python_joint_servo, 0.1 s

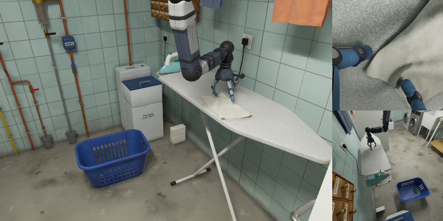R joints -5 7 103 0 -108 -149, 344 30 909, 3 0 -100, -90 44 -3, 62, tips 0 -38 146, 114 0 129, 0 39 146, -114 0 129. Torso joints 667. Base. Camera -662 -754 1466, 54 70 -47, 79 -62 -2
arm.servo_j([-0.087, 0.119, 1.799, 0.006, -1.884, -2.603])
arm.gripper.move(0.062)
arm.move_thumb(0.000, -0.038, 0.146)
arm.move_index(0.114, 0.000, 0.129)
arm.move_middle(0.000, 0.039, 0.146)
arm.move_ring(-0.114, 0.000, 0.129)
torso.move(0.667)
base.move(0.000, 0.000, 0.000)

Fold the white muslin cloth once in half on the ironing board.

arm.servo_j([-0.091, 0.063, 1.947, 0.018, -1.921, -2.549])
arm.gripper.move(0.061)
arm.move_index(0.115, 0.000, 0.129)
arm.move_ring(-0.115, 0.000, 0.129)
